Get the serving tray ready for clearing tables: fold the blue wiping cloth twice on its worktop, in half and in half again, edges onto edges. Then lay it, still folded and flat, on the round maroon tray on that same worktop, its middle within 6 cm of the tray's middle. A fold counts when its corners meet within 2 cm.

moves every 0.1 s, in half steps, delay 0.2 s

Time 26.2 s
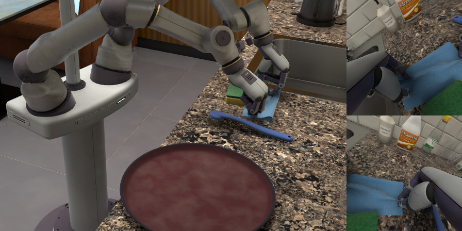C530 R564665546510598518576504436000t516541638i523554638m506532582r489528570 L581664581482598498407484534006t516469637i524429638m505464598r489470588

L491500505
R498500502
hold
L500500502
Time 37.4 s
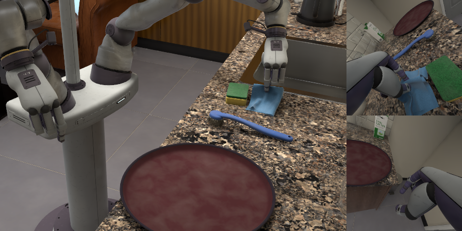C530 R438630456510599509554502416011t516528637i525574638m506536598r489531588 L578654565507600498510501599000t518458637i523442638m505466591r489470583

L502444484493498491500m500499504
L500454486495500493500m500499504
L500474490495500495500
hold
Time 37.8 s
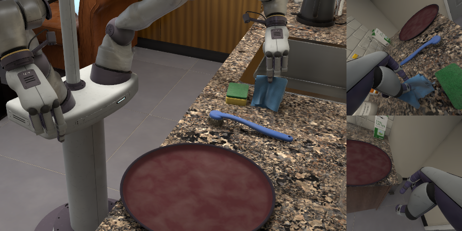C530 R438630456510599509554502416011t516528637i525574638m505536598r489531588 L578643562513599493510506599000t518459637i523442638m506465593r489470585

hold
hold
Lr500499501
hold
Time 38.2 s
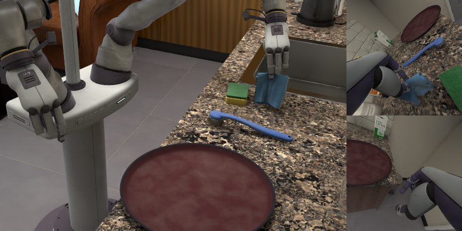C530 R438630456510599509554502416011t516528637i525574638m506536598r489531588 L579641561515599491510507599000t518459637i523442638m506465594r489470586

hold
Lm500499503
hold
hold
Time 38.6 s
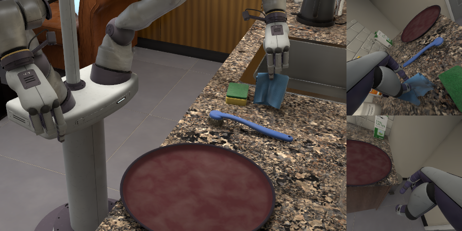C530 R438630456510599509554502416011t516528637i525574638m506536598r489531588 L579641561515599491510507599000t518459637i523442638m505465594r489470587

hold
hold
hold
hold
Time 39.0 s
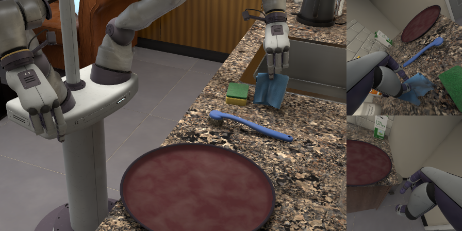C530 R438630456510599509554502416011t516528637i525574638m506536598r489531588 L579641561515599491510507599000t518459637i523442638m506465594r489469587

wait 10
L499500496496500503500
L499500492493500505500
L498500488487502506500
L495500482479502509500
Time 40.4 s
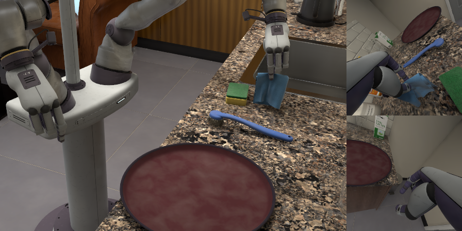C530 R438630456510599509554502416011t516528637i525574638m506536598r489531588 L578641560513599489510509599000t518459637i523442638m506465594r489469587

L494500477474502514500
L494502473470502515500
L494502473470502515500
L494500473470502515500
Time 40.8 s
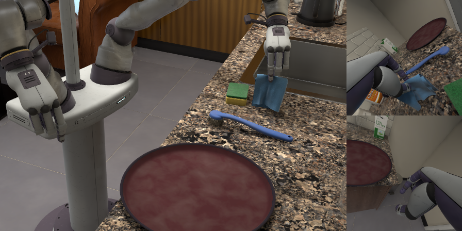C530 R438630456510599509554502416011t516528637i525574638m506536598r489531588 L577641555505596473510526596000t518459637i523442638m505465594r489469587

L494502477472502514500
L495502479475500512500
L498502484481500509500
L499502490489500506500
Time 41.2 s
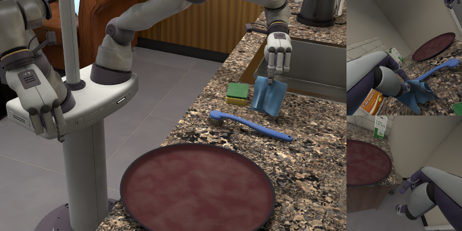C530 R438630456510599509554502416011t516528637i525574638m506536598r489531588 L575641549496589454507546588000t518459637i523442638m505465594r489469587

L499500496494500503500
hold
hold
hold
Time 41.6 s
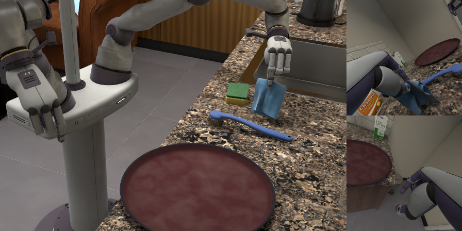C530 R438630456510599509554502416011t516528637i525574638m506536598r489531588 L575641546493585447505553584000t518459637i523442638m505465594r489469587

hold
hold
hold
hold
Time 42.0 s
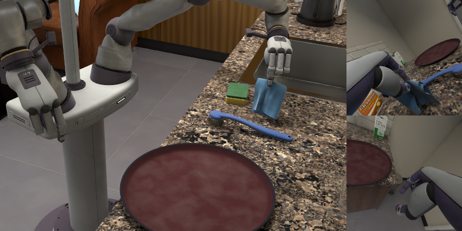C530 R438630456510599509554502416011t516528637i525574638m505536598r489531588 L575641546492585447505553584000t518459637i523442638m506465595r489469587

hold
hold
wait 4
L504506514
L508512527
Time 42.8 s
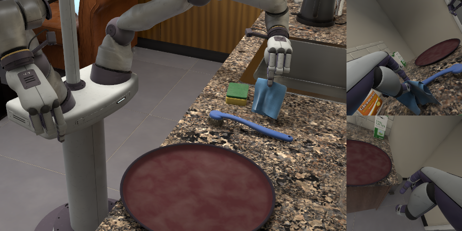C530 R438630456510599509554502416011t516528637i525574638m506536598r489531588 L575641546492585447505553584000t518459637i523442638m506465595r489469587

L512518543
L514524553
L517526560
L517528558
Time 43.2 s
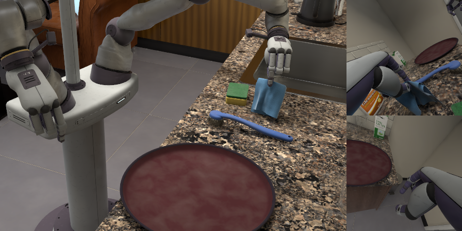C530 R438630456510599509554502416011t516528637i525574638m506536598r489531588 L576643552493585447505553584000t518459637i523442638m505465595r489469587

L514532554
L514534551502502500500
L513538547504502499500
L512540543
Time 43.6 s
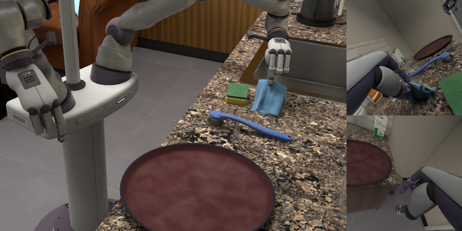C530 R438630456510599509554502416011t516528637i525574638m505536598r489531588 L580649564493584447505553584000t518459637i523442638m506465595r489469587

L510540537504500499500
L508538529
L508532523
L505526519502500500500
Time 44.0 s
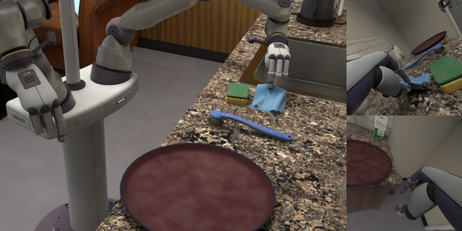C530 R438630456510599509554502416011t516528637i525574638m505536598r489531588 L582658574493586449506551586000t518459637i523442638m505464595r489469587

L503514510
hold
L500500500
hold
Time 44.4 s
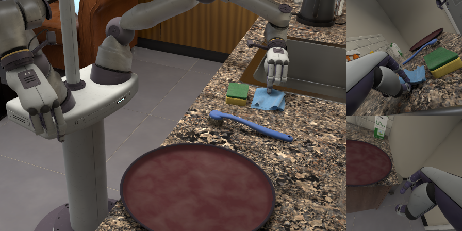C530 R438630456510599509554502416011t516528637i525574638m505536598r489531588 L584663578493586450506550586000t518459637i523442638m505464595r489469587

R502500502
R511500508500498500500 L500498498t499501499i500498500m500500502
R527502518500496498500 L499498496t499504500i501493501m500499503r500500501
R549504533500494498500 L499500494t499507500i501490501r500500502
R570506548497490496500 L499500494i501492500m500499503
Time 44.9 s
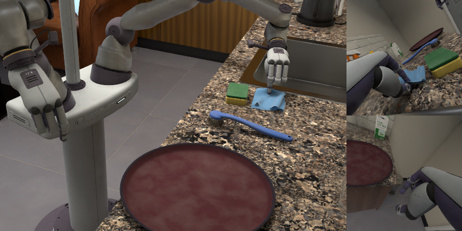C530 R440630457510599509555502416011t516528637i525574638m505536598r489531588 L584663578493586450506550586000t518459637i523441638m506465595r489469587

R583506556497488496500
R590506559497488496500 L499498496
R594508563497488494500
R590508561499488494500 L500500498
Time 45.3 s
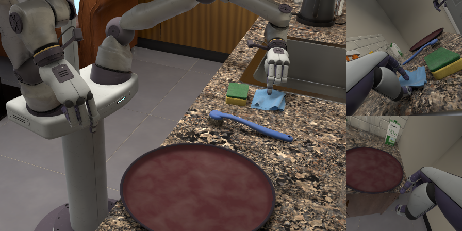C530 R456631468511599508561500421011t516528637i525574638m505536598r489531588 L583663577493586450506550586001t517465637i524432638m505464598r489470588

R592508563499488496500
R592508561497488496500
R592508563497486494500
R590508561499486494500
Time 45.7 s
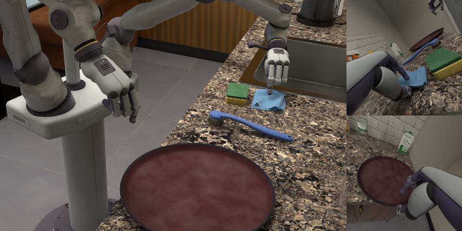C530 R476633482513599508568497426011t517528637i525574638m505536598r489531588 L583663576493586450506550586002t517466637i524432638m506464598r489470588

R592508561499488494500
R592512561497488494500
R592514563497486494500
R590516561497488494500
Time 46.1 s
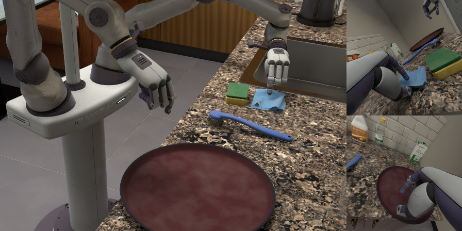C530 R496635496516598508574493433011t517528637i525574638m506536598r489531588 L583663576493586450506550586002t517466637i524432638m505464598r489470588

R590518561499488494500
R590522561499488496500
R592522561497490496500
R590524559497490494500
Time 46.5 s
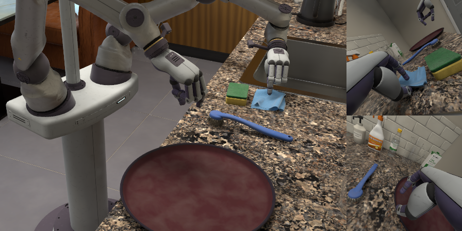C530 R516638509518598508580490441011t517528637i525574638m506536598r489531588 L583663576493586450506550586002t517466637i524432638m506464598r489470588

R588526560499490494500
R590530559499490496500
R590528559497490496500
R590530559497490494500
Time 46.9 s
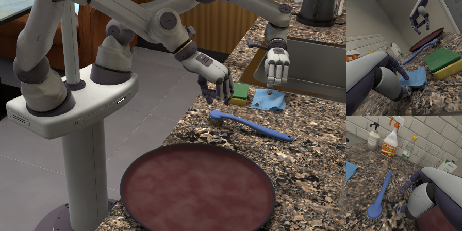C530 R535644523520598508584487447011t517528637i525574638m505536598r489531588 L583663576493586450506550586002t517466637i524432638m505464598r489470588

R588530560499490494500
R588530560499490496500
R585526554497492496500
R576524549497492496500
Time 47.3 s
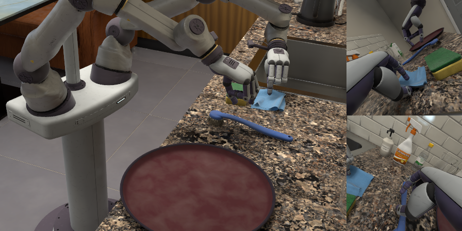C530 R555651536521597508588485454011t517528637i525574638m506536598r489531588 L583663576493586450506550586002t517466637i524432638m506464598r489470588

R558518538
R536510521499496496500
R516504510
hold
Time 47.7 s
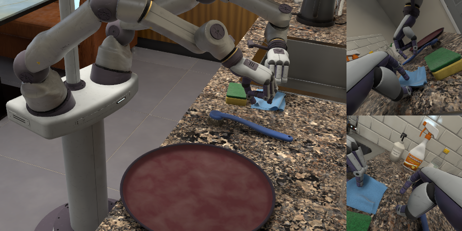C530 R569656546523597508589483459011t517528637i525574638m506536598r489531588 L583663576493586450506550586002t517466637i524432638m505464598r489470588

hold
hold
R502500502502504502500t500497500i500503500
R503502506502510502500t500493500i501507500
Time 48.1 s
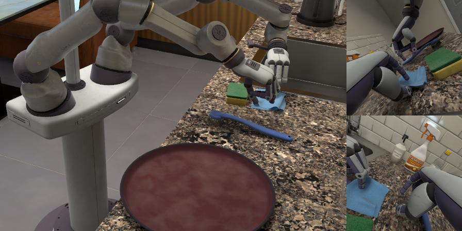C530 R570656547524597508590482460011t517528637i525574638m506536598r489531588 L583663576493586450506550586002t517466637i524432638m505464598r489470588

R504506516504518501500t500493500
R505510519509526503500
R506512525510530502500
R506512523510532502500
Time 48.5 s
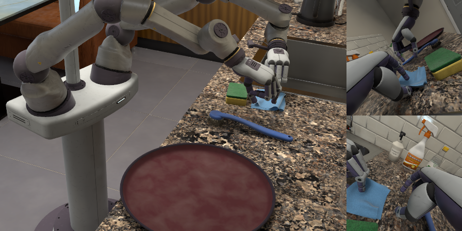C530 R571657549523597509585484450020t516522637i525580638m505536598r489531588 L583663576493586450506550586002t517466637i524432638m505464598r489470588

R505512519509528503500
R504514516507520503500
R503518510505510503500
R503526508503502504500
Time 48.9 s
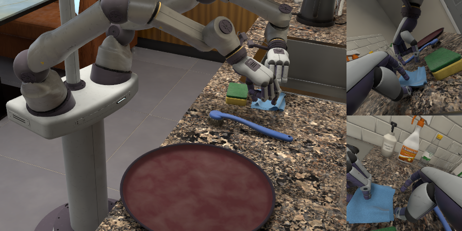C530 R572659553523597511573490432021t516521637i525581638m506536598r489531588 L583663576493586450506550586002t517466637i524432638m506464598r489470588

R503526506503498504500
R503524504503498504500
R500514502
hold
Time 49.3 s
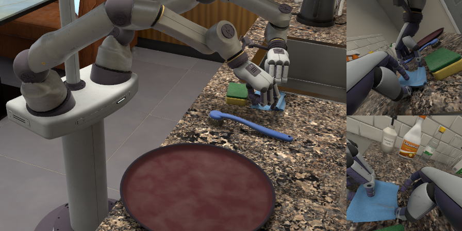C530 R573665555521597513572494431021t516521637i525581638m506536598r489531588 L583663576493586450506550586002t517466637i524432638m505464598r489470588

R502500500500496500500
R506500501500494500500
R510500502500494500500
R512500502500492500500
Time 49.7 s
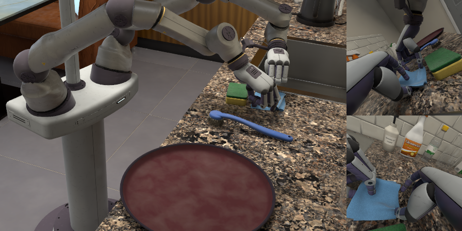C530 R573666555520597514573495432021t516521637i525581638m505536598r489531588 L583663576493586450506550586002t517466637i524432638m505464598r489470588

R512500502500492500500
R510500502500492500500
R511500504500492500500
R510500502500492500500
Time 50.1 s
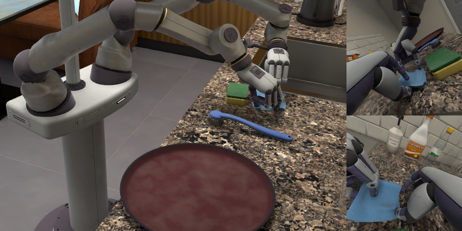C530 R575666556519597515577495436021t516521637i525581638m505536598r489531588 L583663576493586450506550586002t517466637i524432638m505464598r489470588

R509500503500494500500
R506500501500496500500
hold
R502500500
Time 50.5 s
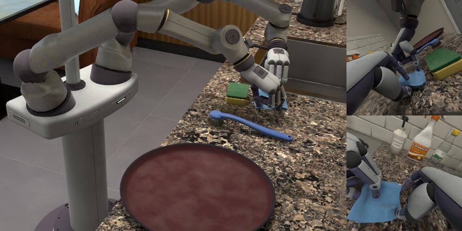C530 R577666556518597516580495440021t516521637i525581638m506536598r489531588 L583663576493586450506550586002t517466637i524432638m505464598r489470588

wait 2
L500498500
L500498498
L499498496
L499498494
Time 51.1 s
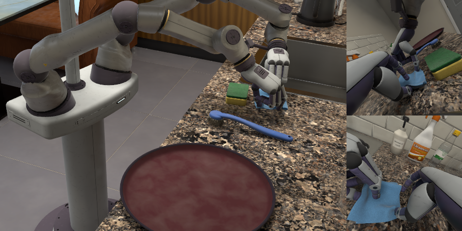C530 R578666556518597516580495440021t516521637i525581638m506536598r489531588 L583663576493586450506550586002t517466637i524432638m506464598r489470588

L499498492
L497500490
L497502490
L497500490
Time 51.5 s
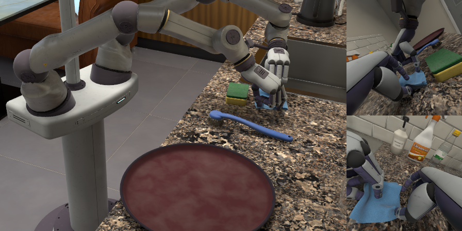C530 R578666556518597516580495440021t516521637i525581638m505536598r489531588 L583662575493586450506550586002t517466637i524432638m505464598r489470588

L499500492
L499500494
L499500496
L499500496
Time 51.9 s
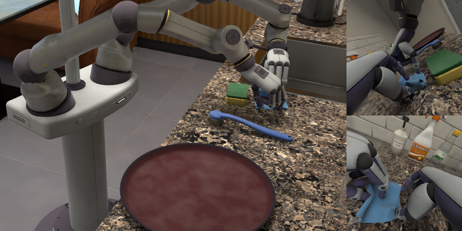C530 R577666556518597516580495440021t516521637i525581638m506536598r489531588 L583663573493586450506550586002t517466637i524432638m506464598r489470588

L500500498
hold
hold
hold
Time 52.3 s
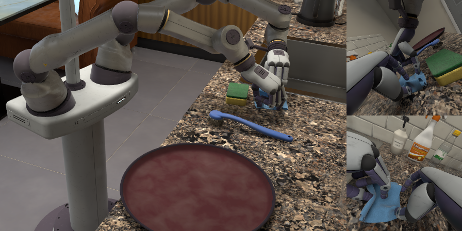C530 R578666556518597516580495440021t516521637i525581638m506536598r489531588 L583663572493586450506550586002t517466637i524432638m505464598r489470588

R498488498t500504500i500498500 L498500500502498498500
R493476495500498500500t501512498i499490498m500499497r500499496 L498500500505496493500
R486464490498496500500t501519496i498483496m500498495r500498495 L498500498508496487500
R479460481496490503500t501517496i499484496m500498495r500498495 L497502496510496484500
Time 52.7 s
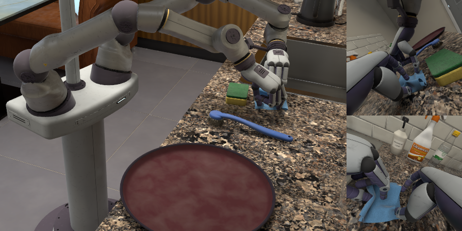C530 R577664556518597516580495441019t517523637i525580638m505536598r489531588 L582663572495587451506549587002t517466637i524432638m505464598r489470588

R467462471495480505500t499492502i500507502m500501503r500501503 L495500497512496484500
R458472464491472507500t499486503 L495502497512496486500
R458480464491470507500 L495500497512496486500
R476490477495482505500
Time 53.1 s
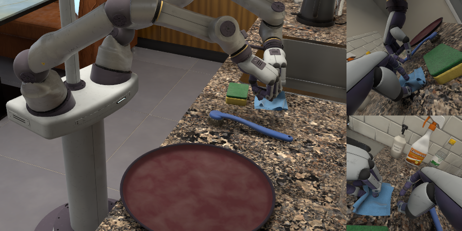C530 R571656551514598514586495450003t517533635i524571636m505535596r489530586 L582663572506590458509542591002t517466637i524432638m505464598r489470588

hold
R500500500
hold
hold
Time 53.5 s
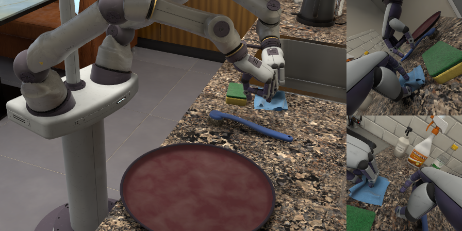C530 R567654547510599512592495460017t516524637i525579638m506536599r489531588 L582663572511592462509537592002t517466637i524432638m505464598r489470588

R497498496500498500500 L500500500502500498500
R493496493498496502500 L500500498503498495500
R486490486499492504500 L497500496507498491500
R481486483499488506500 L498502498510498488500
R478484477499488508500 L497502496514496486500
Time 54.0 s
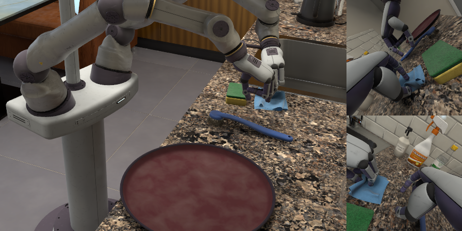C530 R566654546509599512592496462018t516523637i525579638m506536599r489531588 L582663572513592463509536593002t517466637i524432638m506464598r489470588

R481486479497488509500 L497502496512496486500
R485490484497490507500 L497500496509498491500
R491494491499494504500 L498500500507498495500
hold
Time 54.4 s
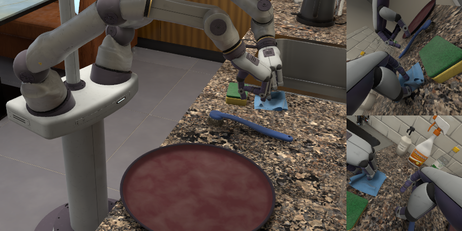C530 R561650541503599511596501470018t516523637i525579638m505536599r489531588 L582664571523593472510527596002t517466637i524432638m505464598r489470588

hold
hold
R495498497498496500500 L500500500498500500500t500495500i500502500
R491498491496492501500 L500502502496500501500t500493500i500505500
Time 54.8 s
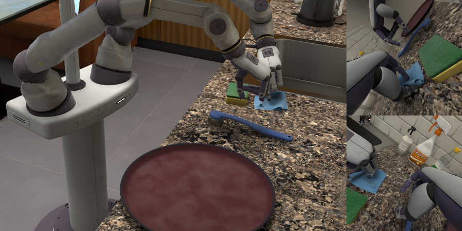C530 R561650541501599510596502472018t516523637i525579638m505536599r489531588 L582664572524594474510524597002t517466637i524432638m505464598r489470588

R481496485494484499500 L501502504496500501500
R473496480492478499500 L501502504496500501500t499494499i499505500
R466492473490472500500 L498500502494500501500t499493499i499505500
R463494471488468500500 L500502502i500505500
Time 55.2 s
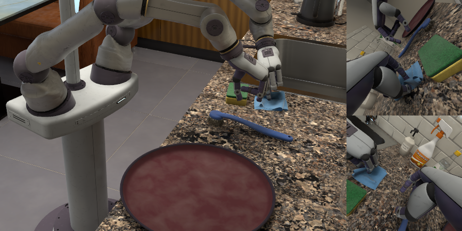C530 R558649538501600507598500481018t516523637i525579638m505536599r489531588 L582664572524593472510526596000t517461638i524437638m506463599r489470588

R466494473488470500500 Li500505500
R470494478490474500500 Lt499494500i500505500
R477498483494482499500 Li500505499
R486498488496490501500 Lt499492499i500506498
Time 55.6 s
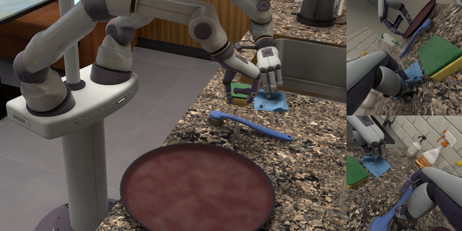C530 R550648532501600498600499503018t516523637i525579638m505536599r489531588 L582664572524592470510529595000t518458638i523442638m506463599r489470588

R493498495498494500500 Lt499489497i499507497
Lt501478492i499519492m500502495r500501496
R500500500 Lt502467485i497530485r500502495
L500500500t503464483i497534482r500502495
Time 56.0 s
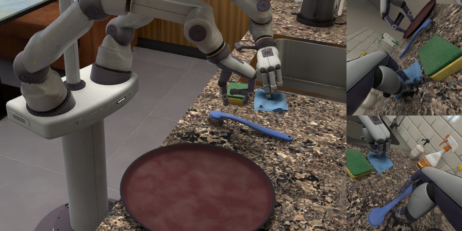C530 R547648529502600495599499510018t516523637i525579638m506536599r489531588 L582664572524592470510529595000t518458639i523442639m506462599r489470588

Lm500502495r500501495
L500500500498500500500t504463483r500501495
Li497533481m500502495r500501495
L500492500502502500500r500501495
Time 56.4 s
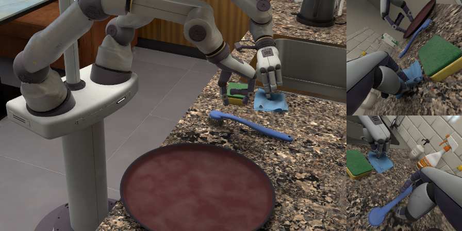C530 R547648530502600495599499510018t516523637i525579638m506536599r489531588 L582664572524592470510529595000t517458638i523444638m506463597r489471582

L502480502506504499500m500502495r500501495
L507462503510508497500r500501495
L509448505514510496500r500500495
L511442508516516496500m500502495
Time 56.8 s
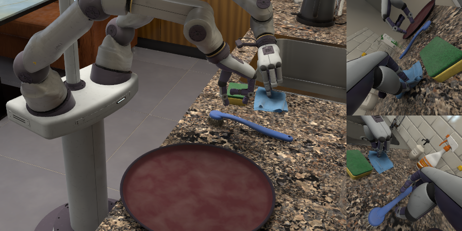C530 R548648530502600495599499510018t516523637i525579638m505536599r489531588 L582661572524593471512526596000t517458638i523444638m505463597r489473576

L514440512513520494500r500499497
L516444514513522494500
L516442514513522494500m500502495
L514456510510518497500
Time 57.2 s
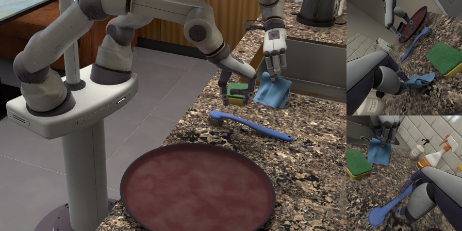C530 R548648530502600495599499510018t516523637i525579638m506536599r489531588 L585648575524594478525516595000t517458638i523444638m506463596r489472571

L509472507506512497500m500502495
L505488503
Lm500502495
L500498500
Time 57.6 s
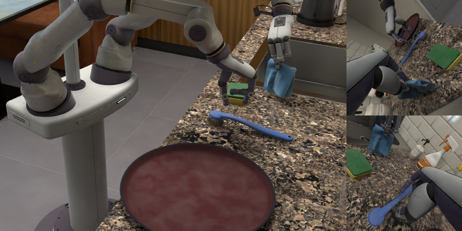C530 R548648530502600495599499510018t516523637i525579638m506536599r489531588 L587640577525595481537509593000t517458638i523444638m505463595r489472570

Lm500502495
L500500500
Lm500502495
hold
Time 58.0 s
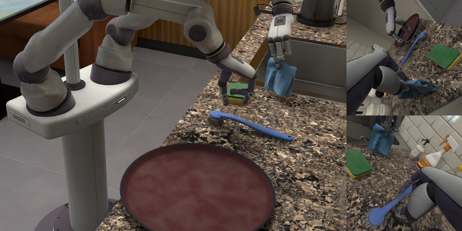C530 R548648530502600495599499510018t516523637i525579638m506536599r489531588 L587640577525595481537509593000t517458638i523444638m506463595r489472570

Lm500502495
hold
Lm500502495
hold
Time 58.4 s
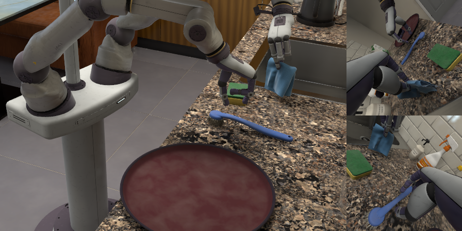C530 R548648530502600495599499510018t516523637i525579638m506536599r489531588 L587640577525595481537509593000t517458638i523444638m505464594r489472570

Lm500502495
hold
Lm500502495
hold
